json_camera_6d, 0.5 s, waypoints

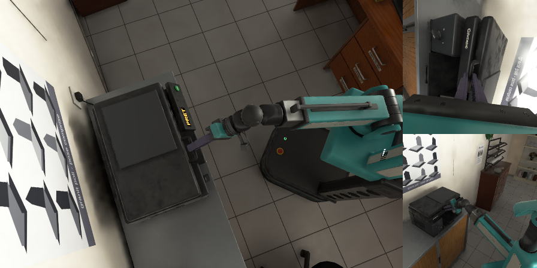R -33 50 1145, -75 42 51, -56 1 -83, 12. Camera 1371, 0 -25 -97
{"arm": {"position": [-0.033, 0.050, 1.145], "rotation": [0.350, 0.909, -0.227, -0.561, 0.009, -0.828], "gripper": 0.012}}

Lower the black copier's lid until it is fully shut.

{"arm": {"position": [-0.032, 0.051, 1.152], "rotation": [0.351, 0.906, -0.237, -0.578, 0.011, -0.816], "gripper": 0.025}}
